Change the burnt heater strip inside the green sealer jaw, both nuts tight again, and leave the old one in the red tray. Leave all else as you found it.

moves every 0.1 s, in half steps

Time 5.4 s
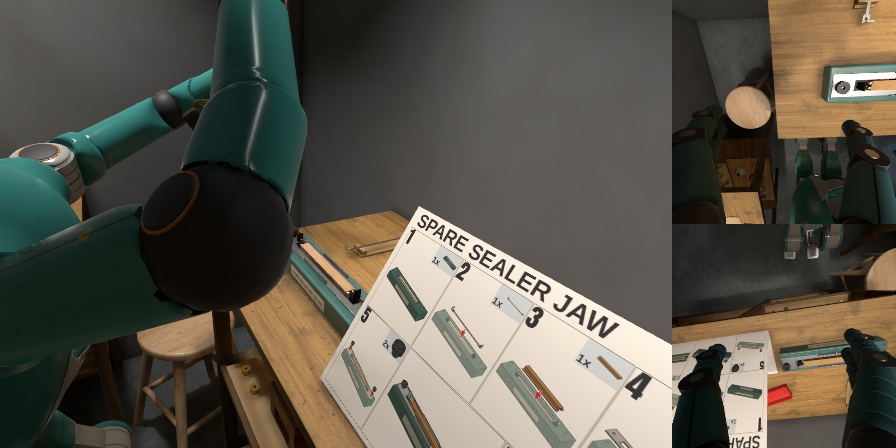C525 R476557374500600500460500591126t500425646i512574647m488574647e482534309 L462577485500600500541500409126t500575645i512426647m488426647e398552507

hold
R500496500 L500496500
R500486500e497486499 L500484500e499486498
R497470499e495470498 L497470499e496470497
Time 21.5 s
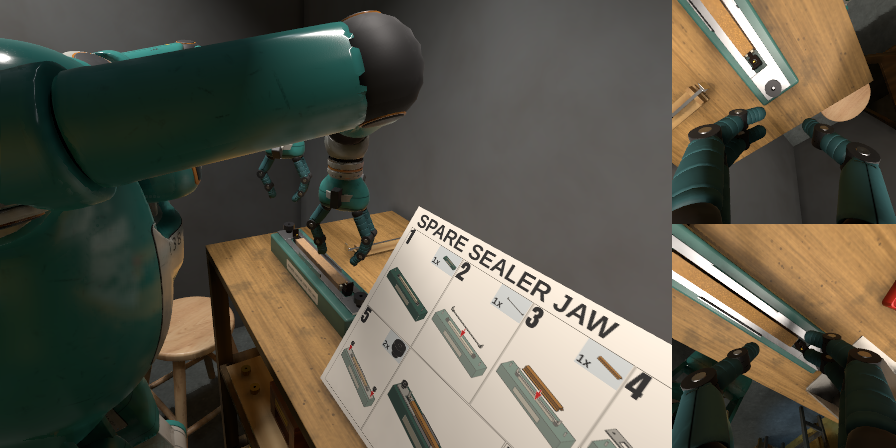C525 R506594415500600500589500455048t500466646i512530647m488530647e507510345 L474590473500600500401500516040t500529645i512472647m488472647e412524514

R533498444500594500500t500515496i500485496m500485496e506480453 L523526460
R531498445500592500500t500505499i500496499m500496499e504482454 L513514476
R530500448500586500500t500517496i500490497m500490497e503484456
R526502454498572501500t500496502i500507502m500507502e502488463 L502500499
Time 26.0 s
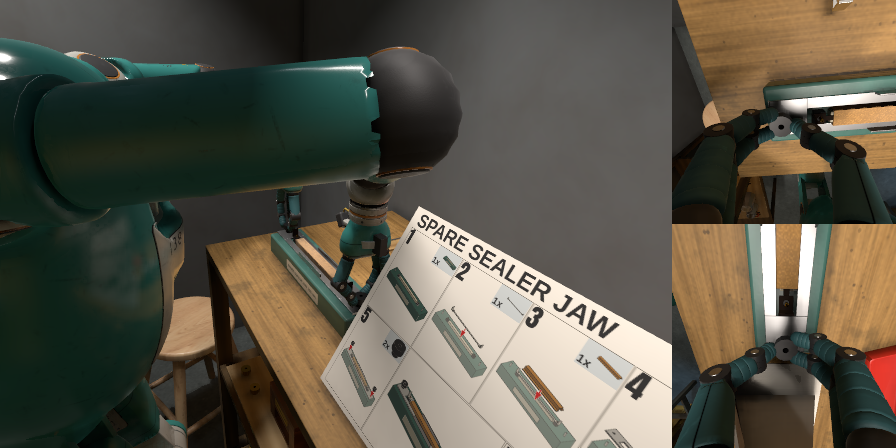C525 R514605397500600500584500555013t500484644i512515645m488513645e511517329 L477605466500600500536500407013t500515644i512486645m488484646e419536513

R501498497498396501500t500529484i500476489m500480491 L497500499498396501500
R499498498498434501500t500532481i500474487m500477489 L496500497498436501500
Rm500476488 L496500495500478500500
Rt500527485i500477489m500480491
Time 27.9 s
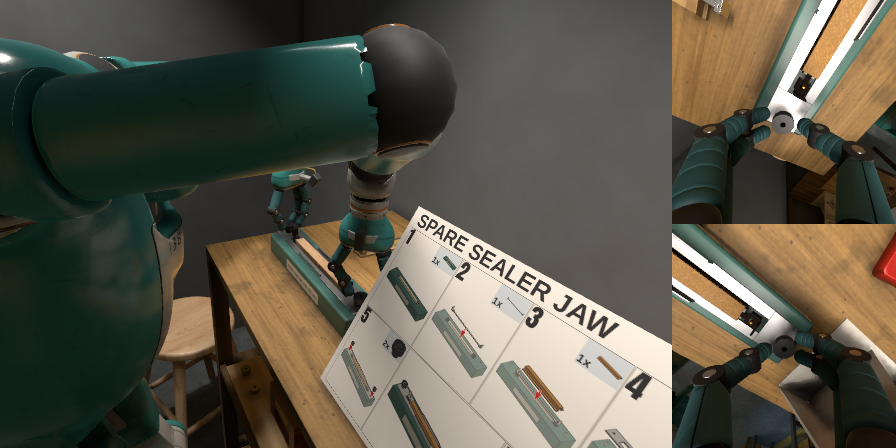C525 R514604398500600499590500457024t500478644i512520646m488519645e510513331 L476603467500600500433500426029t500524645i512477646m488477646e418534513

R502500499502616499500t500499501i500502500m500503501 L501498502500620500500
R503498501502614499500t500498501m500504501 L500498500500620500500t500501500
R500500500500606500500t500498502e495486509 L500498500500612500500
R501500502500568500500i500502500 L501498502500570500500
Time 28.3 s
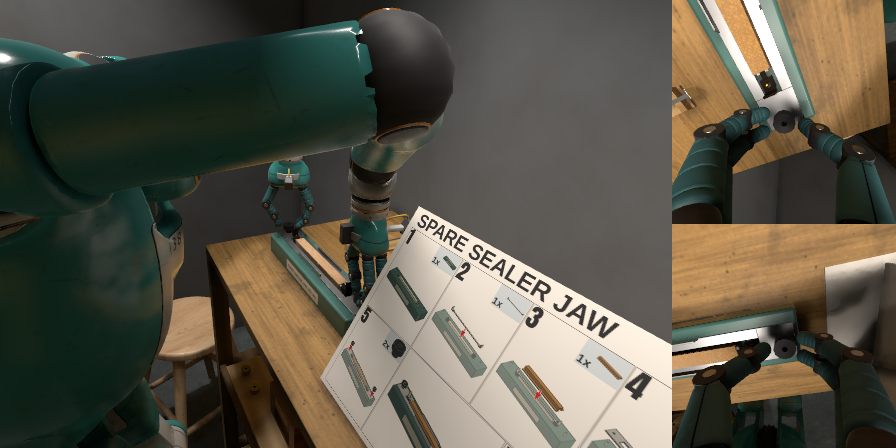C525 R515604398500600500528500404028t500477645i512522646m488522646e509510333 L476603467500600500400500504030t500524645i512477646m488477646e418533513

L501500502500524500500
R500500500500504500500t500499500
hold
hold
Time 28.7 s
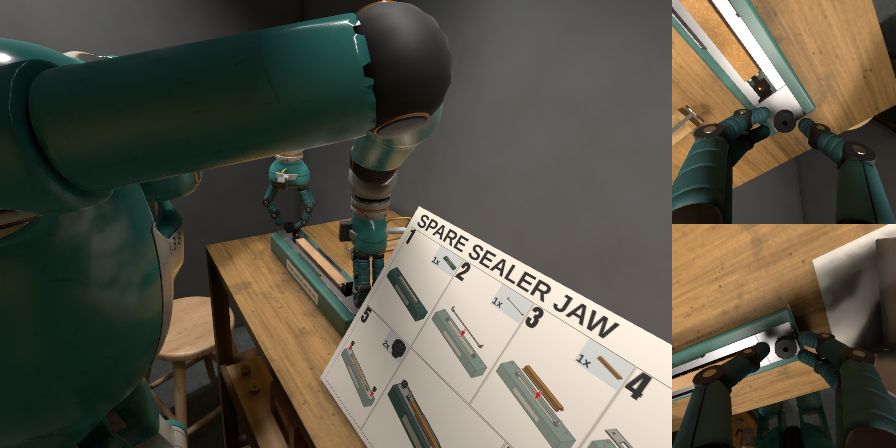C525 R515603398500600500518500402031t500475645i512524646m488523646e509509333 L476603467500600500401500515031t500525645i512477646m488477646e418533513

R499506498t500504500i500497500m500496500 L498506501t500496500i500504500m500504500
R499512498t500511500i500489500m500490500 L498512501t500489500i500510500m500510500
R500510500t500509497i500494498m500494498 Lt500491497i500507498m500507498
R501504502t500502500i500498500m500498500 L500504500t500498500i500502500m500502500
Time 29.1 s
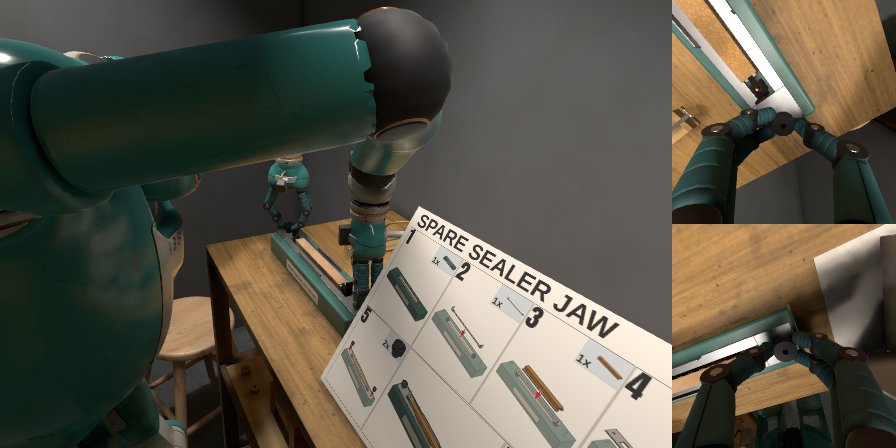C525 R515605398500600500518500402018t500482645i512517646m488518646e509510333 L476605467500600500401500515018t500519645i512483646m488483646e418534513

Ri500496500 Lt500497499i500501499m500502499
R500500500500492500500t500514495i500490497m500488496 L502500499500492500500t500483494i500512496m500513496
R500500500500452500500t500528486i500479492m500478491 L502500499500452500500t500470484i500523490m500524490e504496498
R500500500500410500500t500532482i500477489m500474489 L502500499500406500500t500464478i500527487m500528486
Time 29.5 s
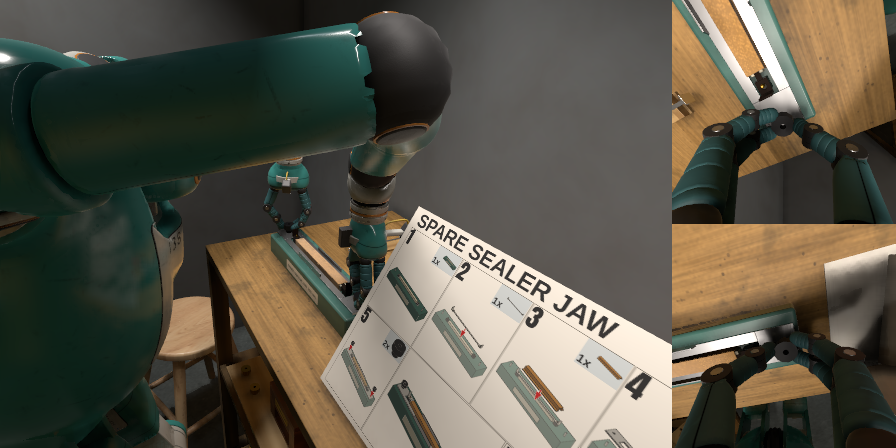C525 R514605398500600500541500409014t500484644i512514645m488516646e510511333 L476605467500600500400500491014t500517644i512486645m488486645e418534513

R500498500500390500500t500525487i500483492m500480492 L502498499500384500500m500526487
R501498497500386500500t500526486i500482492m500479491e504510494 L504498498500380500500t500466479
R501498497500384500500t500529483i500479490m500476489 L504498500500380500500
R503498496500384500500t500532481i500477489m500474488 L504498500500380500500
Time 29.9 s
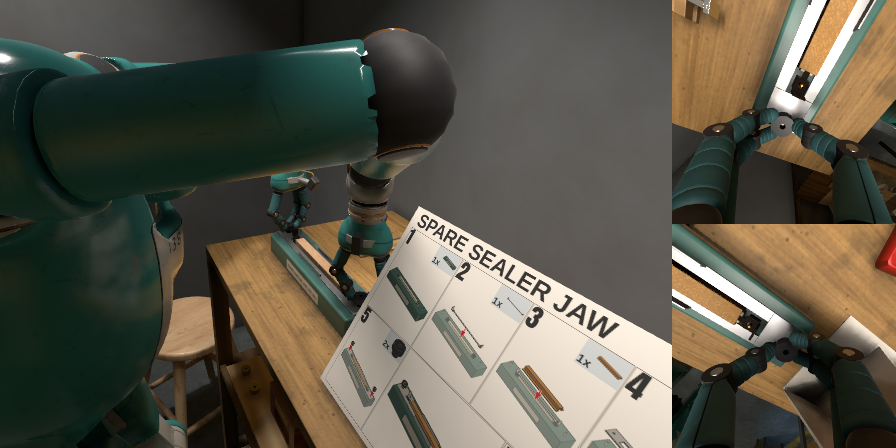C525 R514605398500600500596500471013t500484644i512514645m488515646e510514331 L476605467500600500445500417013t500516644i512486645m488486645e418535513

R503498496500386500500t500534479i500475487m500473486e501508493 L504496500502380499500
R504498498500386500500i500476488m500473487 L504496500502380499500
R505498497500386500500 L504496500500380500500e502498499
R505498497500384500500 L504496500500380500500
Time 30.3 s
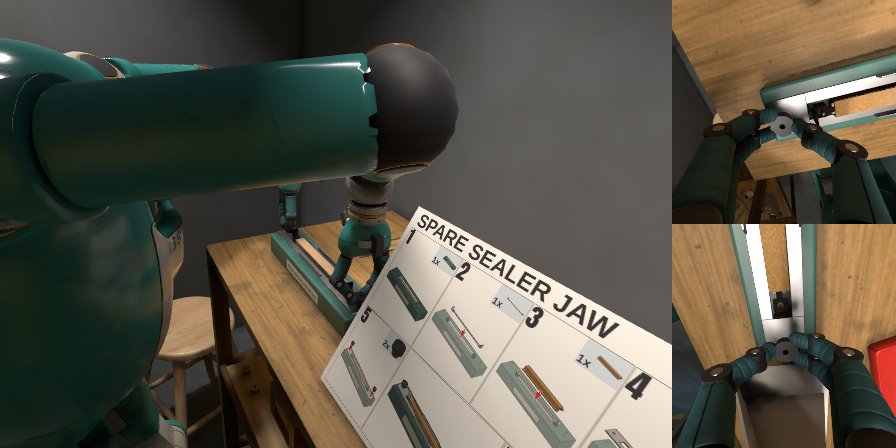C525 R514605398500600500585500553013t500484644i512513645m488515646e511516330 L476605466499600500531500405013t500516644i512486645m488486645e419536513

R508498498500384500500e502506495 L505496502500380500500
R508498498500392500500e501502497 L504498500499388498500
R506498499500434500500 L503498501499430498500
R506498499500476500500 L502498499500474500500
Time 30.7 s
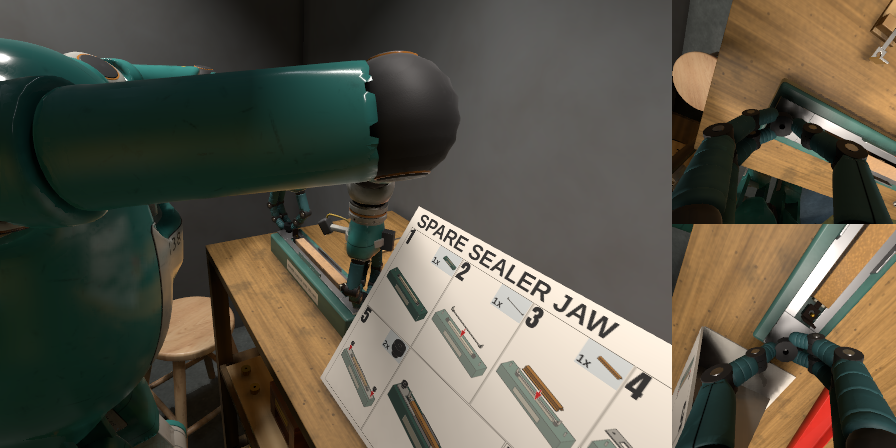C525 R514605397500600500537500593013t500484644i512513645m488515646e511518329 L476605467500600500582500442013t500516644i512486645m488486645e418537513

hold
hold
R505492502t500526486i500481492m500479491 L503492501t500474486i500520491m500520491
R505486502500510500500t500510497i500493498m500493498 L503486501500508500500t500491497i500507498m500507498
R504486500500550500500t500499500i500501500m500501500 L502486499500550500500t500501500i500499500m500499500
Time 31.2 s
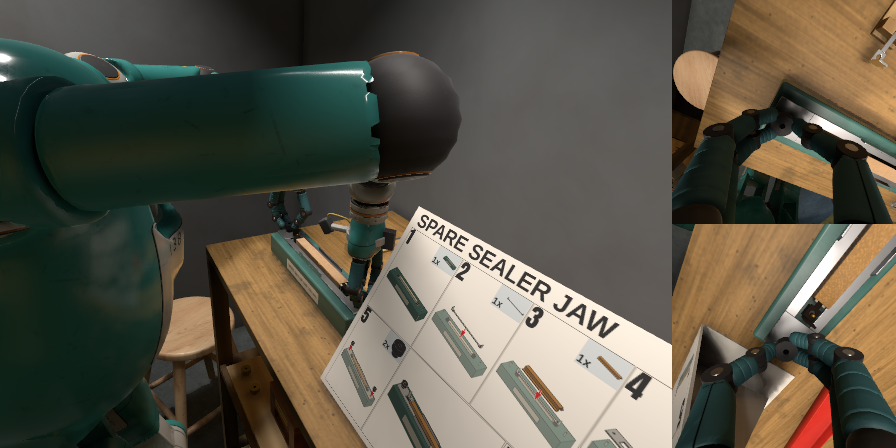C525 R515605398499600500539501592014t500484644i512514646m488516646e511517329 L477604467499600500581501441014t500516644i512485646m488485646e419537513

R503490501499592498500t500498500i500502500m500501500 L499488498499594498500t500502500i500498500m500498500
R498492501499612498500t500497499i500503499m500502499e496482506 L496492500499616498500t500502499i500497499m500497499
R496496502500616500500t500497499i500503499m500504499e497482508 L496498500500620500500t500503499i500497499m500497499
R498502501500616500500t500495500i500506500m500506500 L497504499501620502500
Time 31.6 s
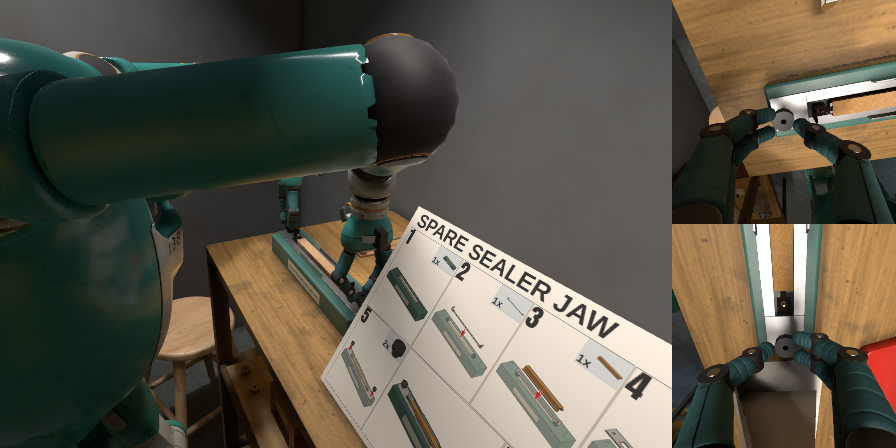C525 R515603398500600500592500540021t500480644i512517646m488519646e511514330 L476603467500600500516500401020t500519644i512482645m488482645e418535513

R501502502500614500500i500506501m500506500 L500502500500620500500t500502500i500497500m500496500
R501500502502614499500t500497501m500504501e496488506 L498500501500620500500t500502501i500497501
R498500501500616500500m500501501 L496500502500620500500t500502501i500497501m500497501
R498498501500616500500 L498498501500620500500t500503501i500497501e500488500
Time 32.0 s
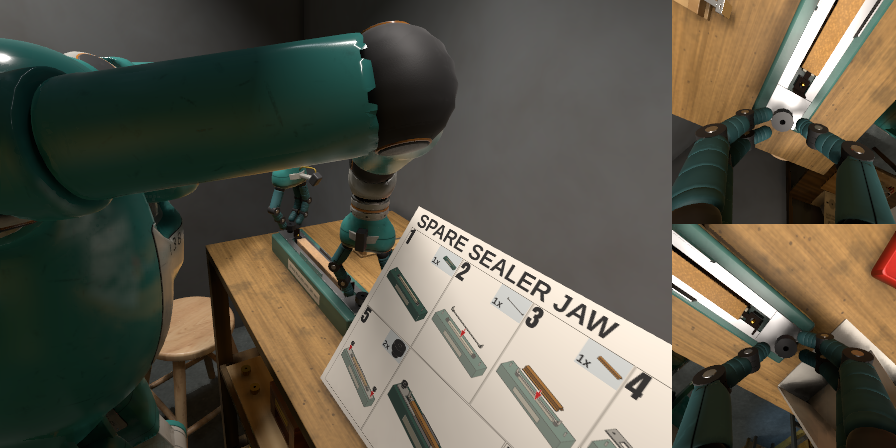C525 R515603398500600500590500457031t500476645i512523646m488524647e510512331 L476603467500600500433500426026t500522645i512479646m488479646e418534513

R500500500500616500500m500499500 L498502501501620502500m500498501
R501498502500614500500e495482512 L501500502500620500500
R501500502500606500500 L501500502500612500500
R501498502499568498500t500499500 L499498503500570500500
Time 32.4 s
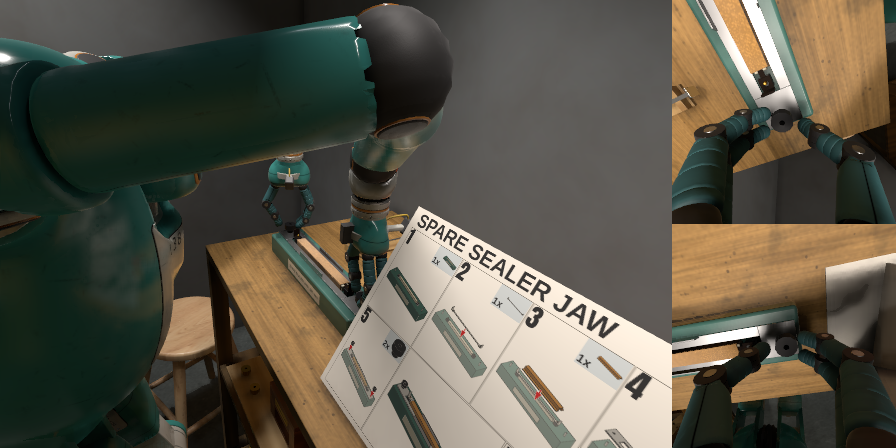C525 R515603398500600500529500404030t500476645i512523646m488523647e509509333 L476603467500600500400500504030t500524645i512477646m488477647e418533513

L498500501500526500500
R500500500500504500500 Li500499500
hold
Rt500504500i500496500m500496500 L500500500t500497500i500503500m500504500
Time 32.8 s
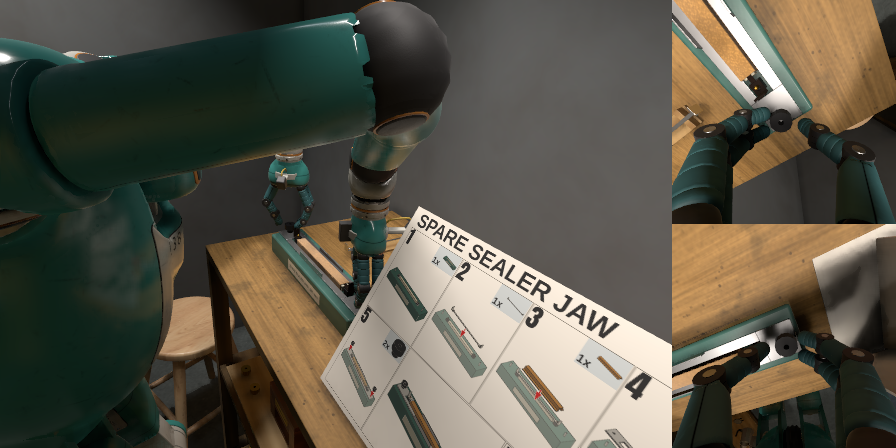C525 R515604398500600500517500402031t500475645i512523646m488523647e509509333 L476603467500600500401500515030t500524645i512477646m488477647e418533513

R500506500t500508500i500493500m500493500 L500506500t500492500i500507500m500507500
R500512500t500509497i500493498m500493498 L500512500t500491497i500507498m500507498
Rt500502500i500498500m500497500 Lt500498500i500502500m500503500
Rt500501500i500501500m500495500 Lt500497500i500499500m500499500
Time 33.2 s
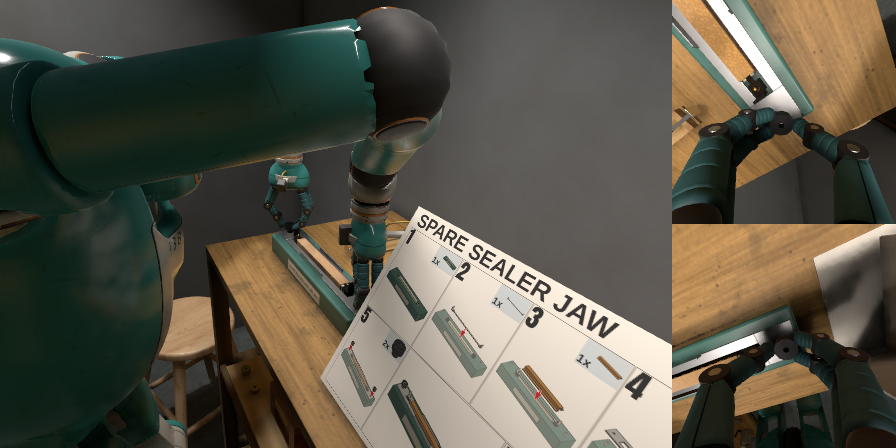C525 R515605398500600500518500402018t500482644i512518646m488517646e509510334 L476605467500600500401500515018t500517644i512482646m488482646e418534513

Rt500501500i500498500m500499500 Lt500489497i500508498m500509498
R500500500500492500500t500517493i500487495m500487495 L500502500500492500500t500476489i500519493m500520492
R500500500500452500500t500528485i500477490m500478490 L502502499500450500500t500477488i500521492m500521491
R498500501500410500500t500523488i500480492m500482492e504508494 L501500497500406500500t500476488i500521492m500521492
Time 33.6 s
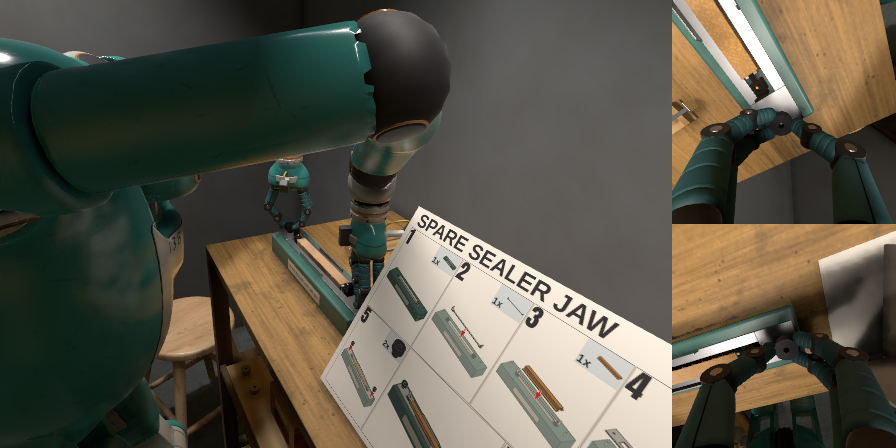C525 R515605398500600500524500403015t500484644i512517646m488515646e510511333 L476605467500600500400500508014t500515644i512483645m488484646e418534513

R498498501500388500500t500523488i500480492m500482492 L502500499500386500500t500473485i500522491m500522490
R500498500500384500500t500524488i500479492m500480492 L502500499500382500500t500470482i500524489m500525489
R500498500501386502500t500527485i500476490m500478490e503510492 L502500499500380500500t500467479i500526487m500527487e500500500
R501498502501386502500t500530482i500473488m500475488 L501500502500378500500
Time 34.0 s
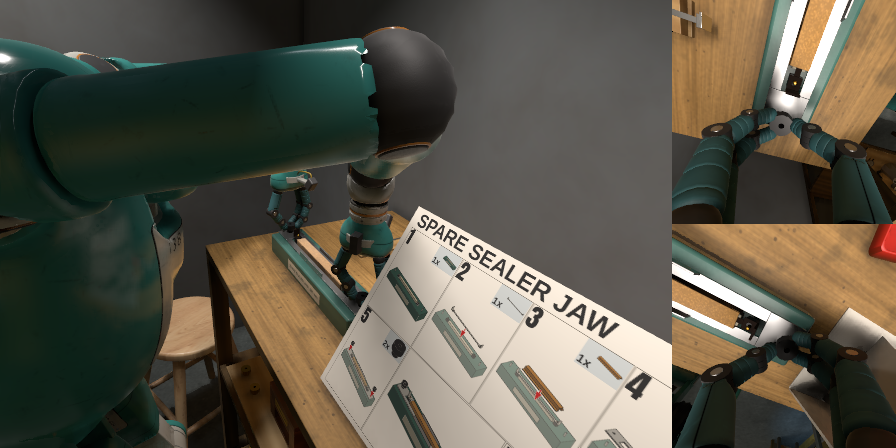C525 R514605398500600499592500461013t500485644i512517646m488514646e510514332 L476605466500600500436500423013t500515644i512484645m488485646e419535513

R501498502500384500500t500531481i500472487m500474487 L501500502500378500500t500468480
R501498502502384499500e501508493 L501500502500380500500m500526487
R501498502501386502500 L502498504500380500500
R501498502501386502500 L501498502500380500500
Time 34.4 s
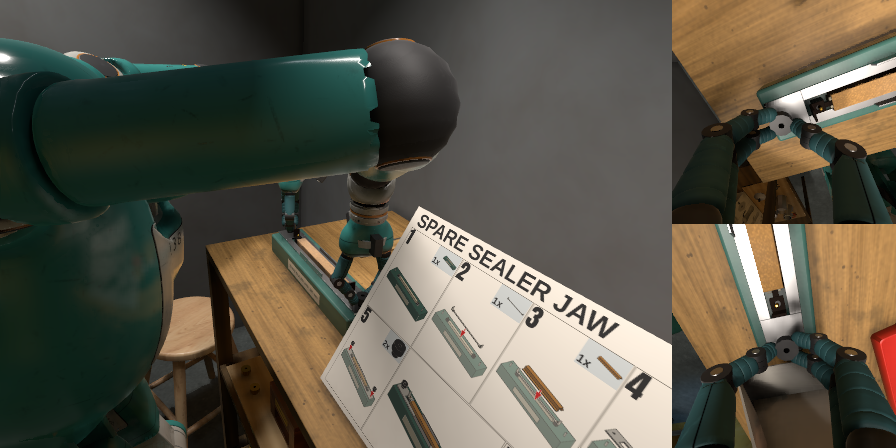C525 R515605397501600500594500534013t500485644i512516646m488514646e511516330 L477605466500600500509500400013t500515644i512484645m488485645e419537512

R501498502501384502500e503508496 L500498504500380500500
R500498504500392500500 L500498504500388500500
R498498505500432500500 L497498504500428500500
R497498504500474500500
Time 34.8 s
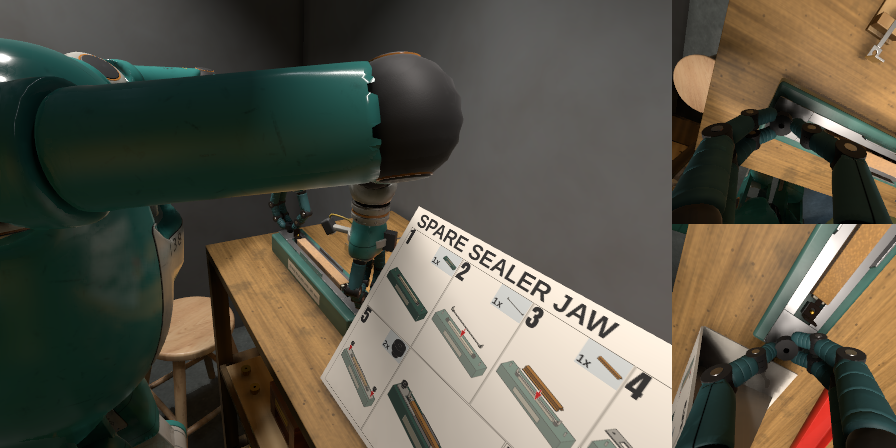C525 R515605397500600500539500592013t500485644i512516645m488514645e511518329 L477605466500600500581500442013t500515644i512485645m488485645e419538512

hold
hold
R497492504t500525487i500479491m500481491 L497492504t500475486i500520491m500520491
R497486504500510500500t500509497i500493498m500493498 L497488504500508500500t500491497i500507498m500507498
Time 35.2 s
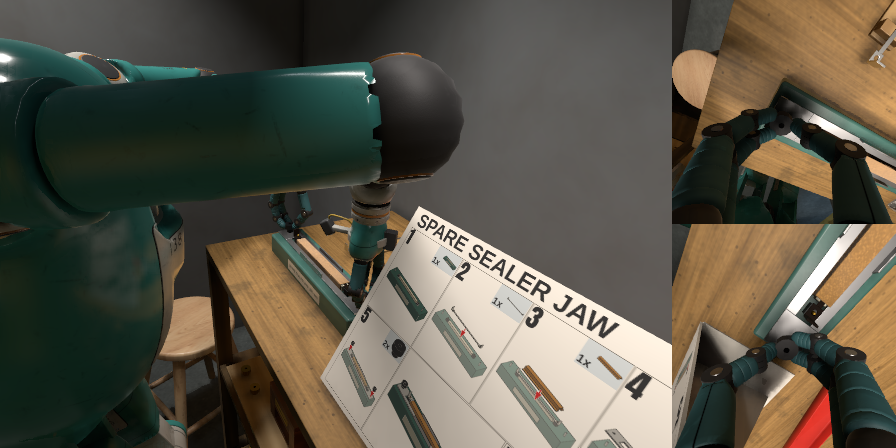C525 R515605397500600500537500593013t500485644i512516646m488514646e511518329 L477605467500600500582500443013t500515644i512484645m488485646e419538513

R497486504500548500500t500499500i500501500m500501500 L496488502500550500500t500501500i500499500m500499500e498484501
R497488504500590500500t500498500i500502500m500502500 L497488499500596500500t500502500i500498500m500498500
R499490503500612500500t500497499i500503499m500503499e495482507 L497490499500616500500t500502499i500497499m500497499
R498500501500616500500t500498499i500504499m500504499e497484508 L497500499500620500500t500503499i500497499m500497499
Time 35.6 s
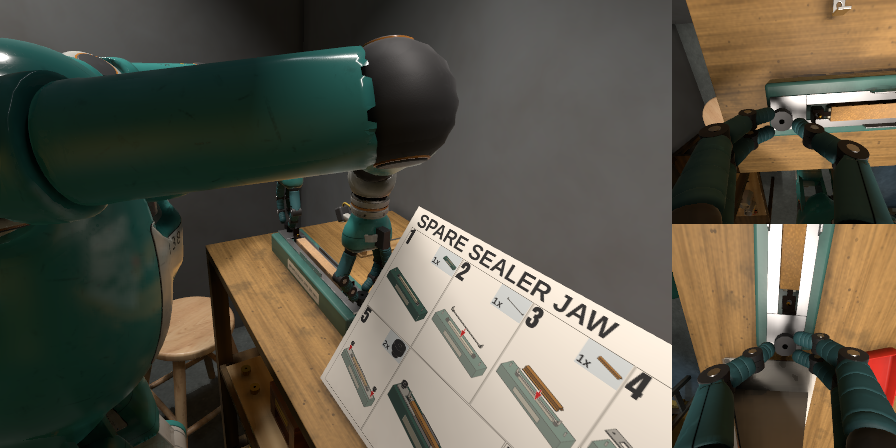C525 R515603398500600500581500559019t500481644i512518646m488517646e510515329 L477602467500600500538500407018t500517644i512482646m488482646e418535513

R498504501500616500500t500497500i500503500 L498504501500620500500t500505500i500495500m500495500
R498504501500614500500t500498500m500502500 L498504501500620500500t500505501i500496501
R500498500500616500500m500503500e496486506 L498500501500620500500t500504501
R500500500500616500500t500498501i500501501m500503501 L497500499500620500500t500503501m500498501
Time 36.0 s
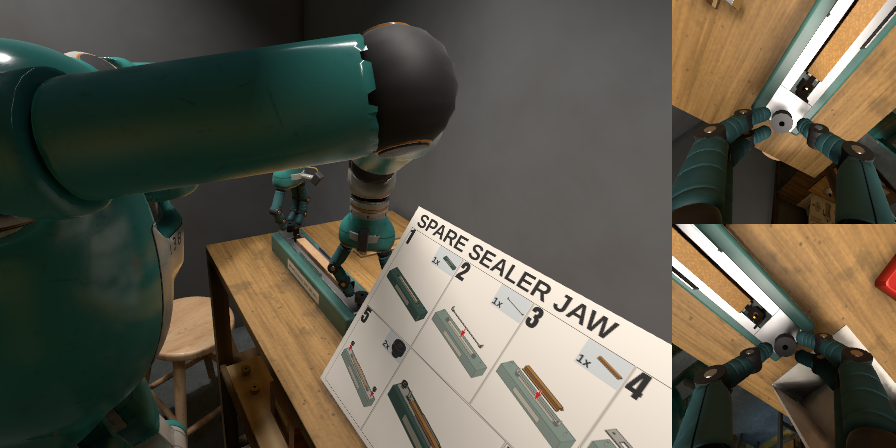C525 R514603398500600500594500467025t500479644i512521646m488520645e510513331 L476603467500600500442500419028t500523645i512477646m488478646e418535513

R501500502500616500500t500497501i500502500m500503501e495484509 L498498501500620500500
R501502502500614500500i500502500m500502501 L498500501500620500500
R503498501500614500500 L500500500500620500500i500499500
R502500499500608500500m500501500e495484509 L500500500501612502500
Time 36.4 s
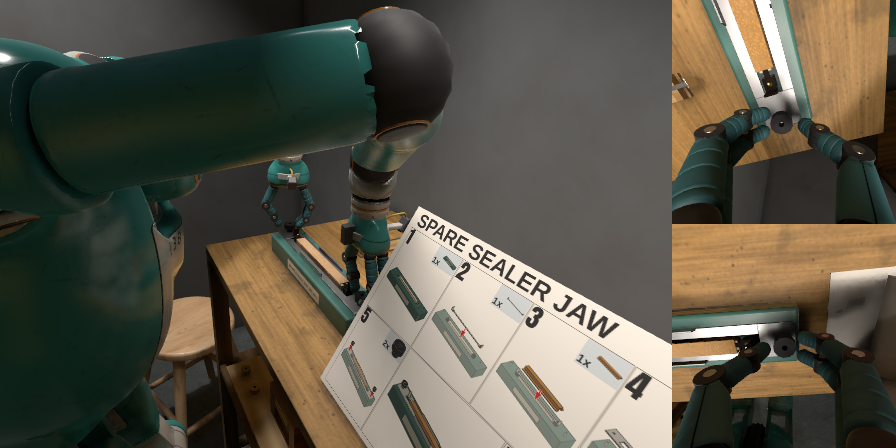C525 R515604398500600500537500407029t500476645i512523646m488522646e509510332 L476603467500600500400500494030t500524645i512477646m488477647e418534513

R500500500499568498500m500501500 L500500500501570502500
R500498500500524500500 L500500500500526500500
R500500500
L500498500
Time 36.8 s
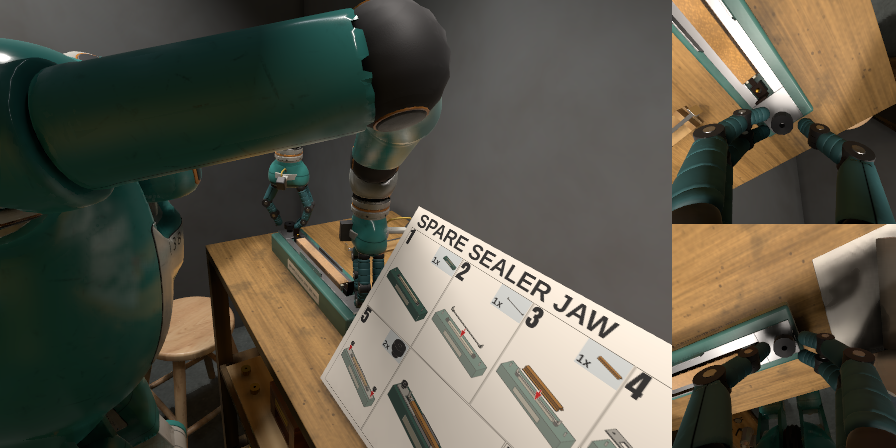C525 R515603398500600500518500402030t500476645i512523646m488523646e509508333 L476603467500600500401500516030t500524645i512476646m488477647e418534513

Rt500499500
hold
R500502500t500507500i500493500m500492500 L500504500t500492500i500508500m500505500
R500508500t500503500i500498500m500498500 L500510500t500490500i500511500
R500510500t500515495i500489497m500489497 L500512500t500496500m500505500
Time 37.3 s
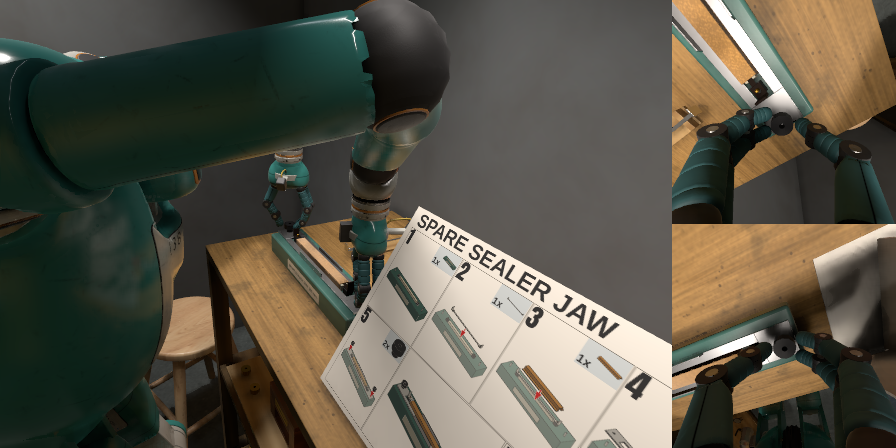C525 R515604398500600500518500402023t500480645i512520646m488519647e509509334 L476604467500600500401500515021t500519645i512481647m488480647e418534513

R500506500t500504500i500496500m500495500 Lt500495500i500505500m500506500
Rt500498501i500497501 Lt500494497i500503498m500506498
Rt500505499i500497500m500496499 Lt500478490i500513494m500516494
R500500500500474500500t500521490i500486494m500486493 L500502500500474500500t500467480i500523488m500526487
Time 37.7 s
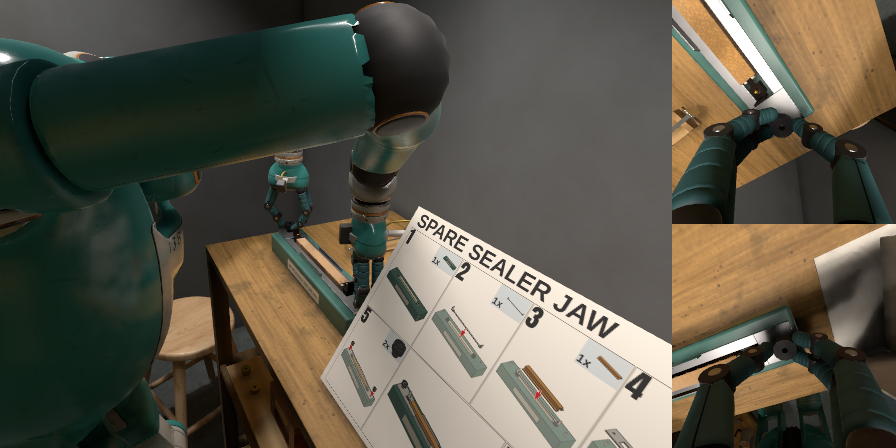C525 R515605398500600500518500402018t500481645i512517646m488516647e509509334 L476605467500600500401500515016t500517645i512485646m488481647e418535513

R500500500500428500500t500531483i500479490m500479490 L500500500500426500500t500466479i500526487m500529486e502496499
R499500498500398500500t500524488i500484493m500484493 L502498499500392500500t500466479m500529486
R501498497500386500500t500526486i500482492m500481492 L502498499500382500500
R501498497500386500500t500529484i500479491m500479491e503508492 L500498500500380500500
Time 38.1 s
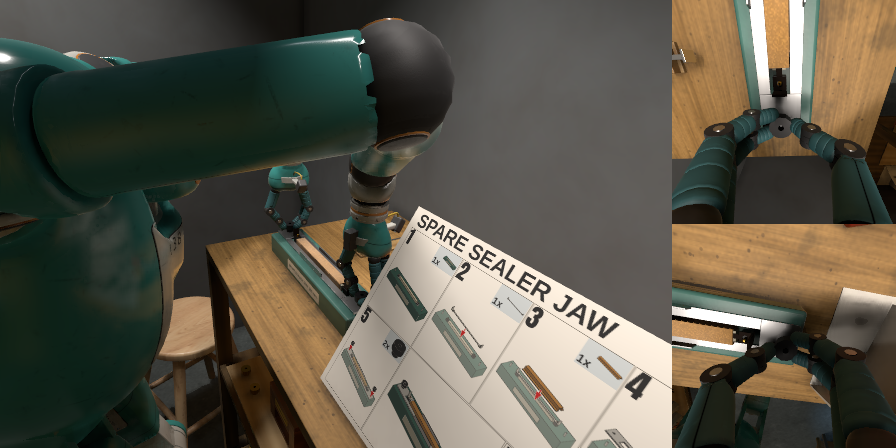C525 R514605398500600500575500434013t500484644i512515645m488514645e510513332 L476605466500600500414500449013t500514644i512486645m488482646e418535513

R501498497500386500500t500532481i500476489m500476489 L500498500500378500500
R501498497500384500500t500533480i500475488m500475488 L500498500500380500500
R502500495500384500500e502510490 L499498503500380500500
R503500496500386500500 L498498501500380500500
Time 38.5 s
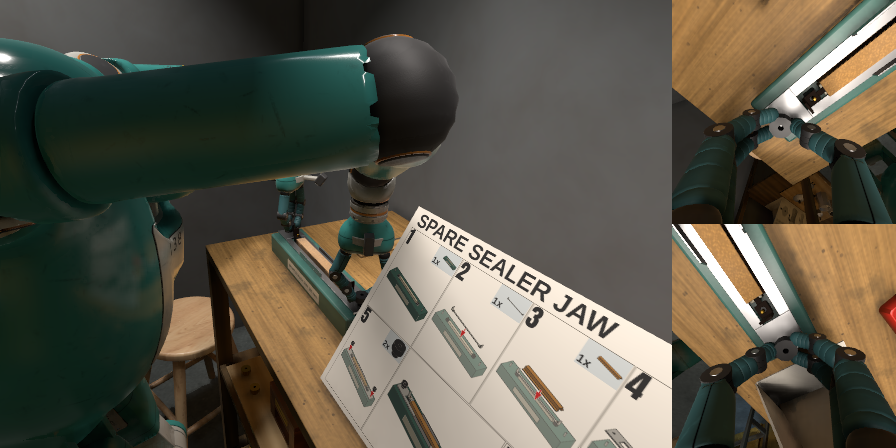C525 R514605398500600500599500513013t500484644i512515645m488514645e511515331 L477605466500600500486500401013t500514644i512486645m488482646e418537513

R503500496500384500500 L498498501500380500500
R503500496500384500500e503508492 L498498501498380501500e500500500
R504498498500386500500 L496498500498380501500
R504498498500412500500 L495498498500406500500
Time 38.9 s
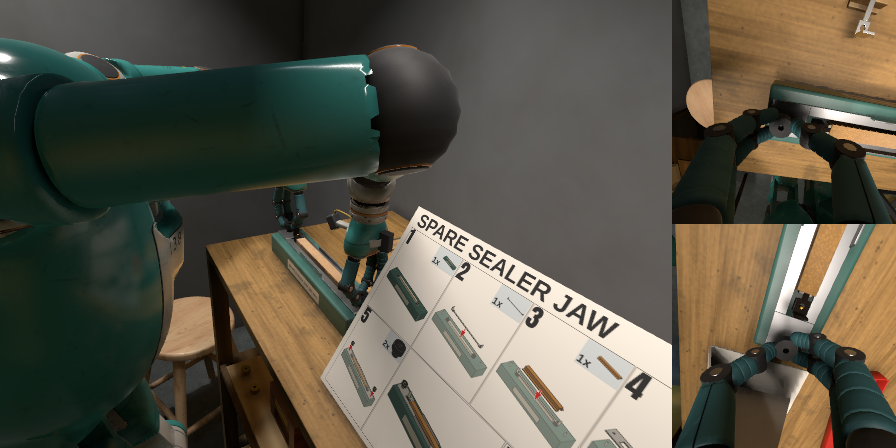C525 R515605398500600500555500584013t500485644i512515645m488514645e511517329 L477605467500600500569500427013t500514644i512486645m488482646e418538513

R502500499500456500500 L496498497501454502500
R502500499500488500500
hold
hold
R502492499t500518492i500487495m500487495 L496492495t500482492i500514495m500515495
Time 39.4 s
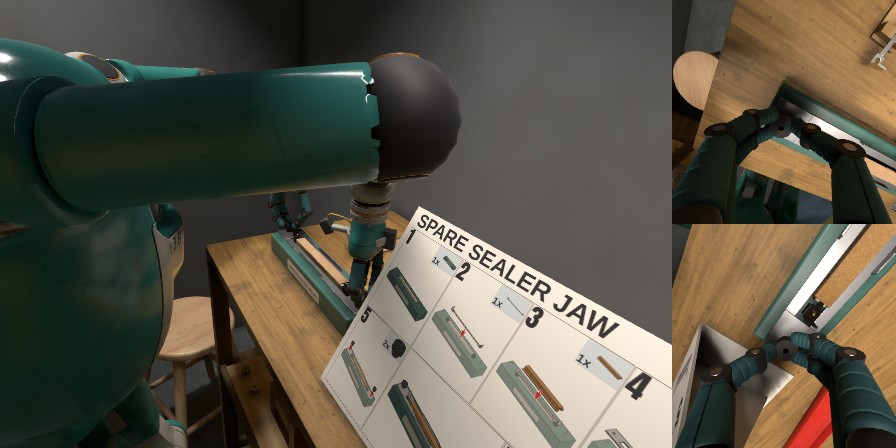C525 R515605398500600500537500593013t500485644i512515645m488514645e511518329 L477605467500600501582501443013t500514644i512486645m488482646e419538512

R501486497500508500500t500501500i500499500m500499500 L496486495500508500500t500501500i500501500m500501500
R499486498500548500500t500498500i500501500m500501500e496482502 L496484497499550498500t500501500i500499500m500499500
R500488500500592500500t500497500i500502500m500502500e496480506 L499488498499596498500t500502499i500498499m500498499
R499492503500614500500t500497499i500502499m500502499e496484506 L499494498500616500500t500502499i500497499m500497499
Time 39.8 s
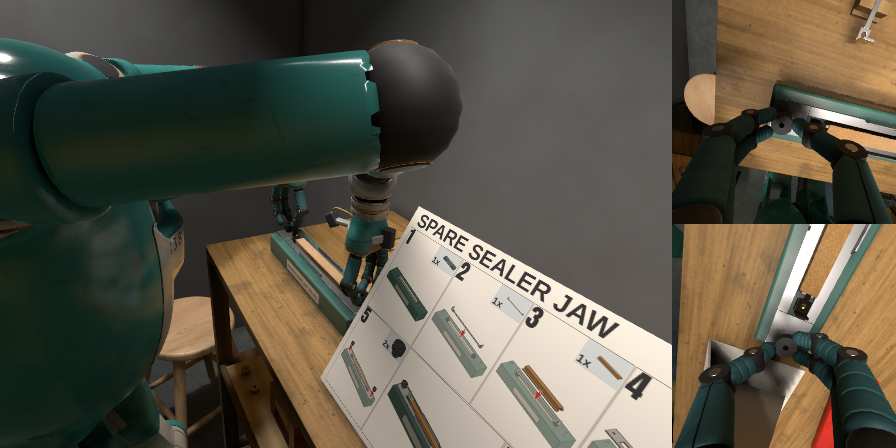C525 R515604398500600500557500582018t500482645i512517646m488517646e511515329 L477603467501600500566500425018t500517645i512484646m488480647e418536513

R498502501500616500500t500497499i500502499m500503499e499490507 L496502497501620502500t500505500i500494500m500495500
R498502501500614500500i500503499 L500502500501620502500t500507501i500494501m500497500
R498500501500616500500t500499500i500502500m500503500 L499502503500620500500i500495501
R498498501500616500500t500498501i500502501m500503501e495486509 L498500501498620501500
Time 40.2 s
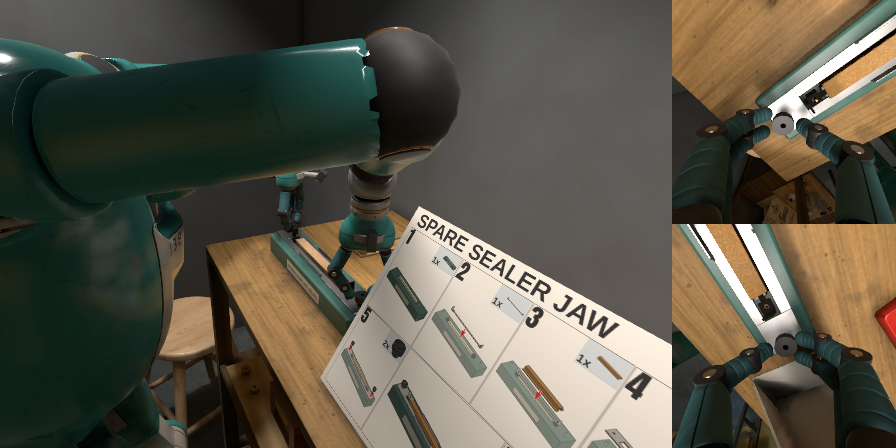C525 R515603398500600500600500498024t500479644i512520645m488519645e510513330 L477603467500600500471500404028t500523645i512479646m488477646e418536513

R499500503500614500500i500502501m500503501 L498500501500620500500i500498500
R502500504499616498500t500498501i500502501 L500500500500620500500
R501502502500616500500t500498501m500502501e496486511 L499502503500620500500i500499500
R501498502500614500500t500498501i500502501 L501500502500620500500
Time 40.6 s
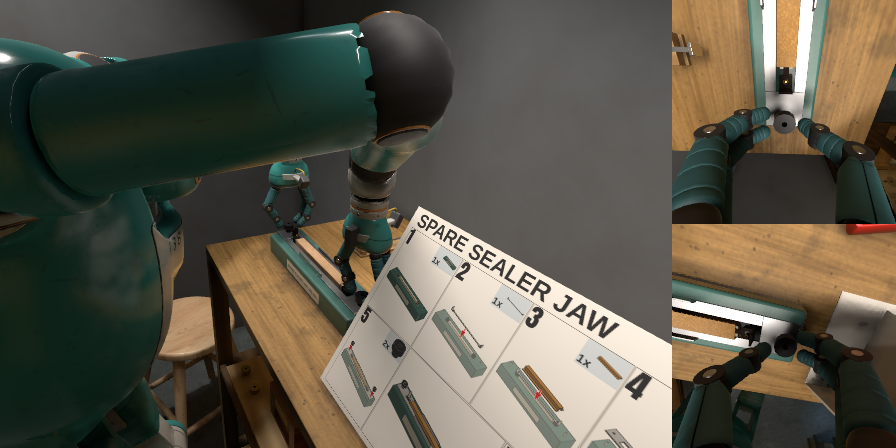C525 R515603398500600500564500423028t500477645i512522646m488522646e509510332 L476603467500600500407500463030t500524645i512477646m488477646e418535513

R500498500500606500500 L499500503500612500500
R502500499500568500500i500501500 L501500502500570500500e502490499
R502502499500526500500 L501500502500526500500
R500500500 L500498500
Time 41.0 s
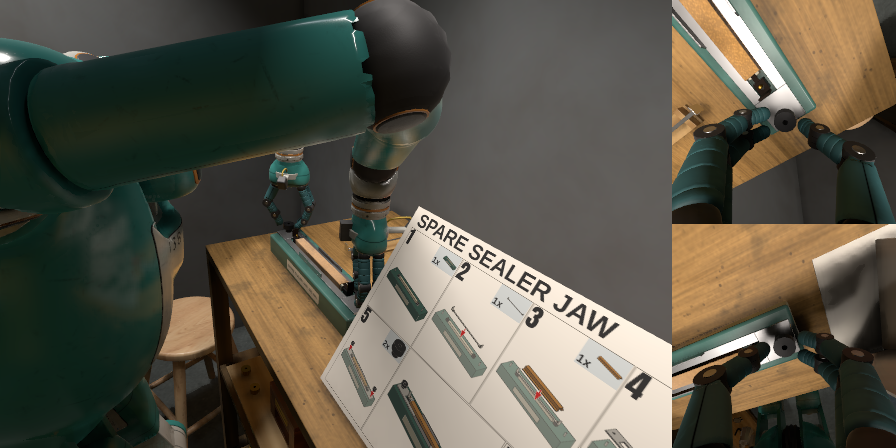C525 R515603398500600500517500402030t500476645i512523647m488523647e509509333 L476603467500600500401500516030t500524645i512477646m488477646e418533513

hold
Rt500504500i500496500m500495500 L500500500t500497500i500503500m500503500
R501506502t500510500i500490500 L500506500t500493501i500507501m500507501
R501512502t500505500m500495500 L499510498t500492498i500506499m500506499
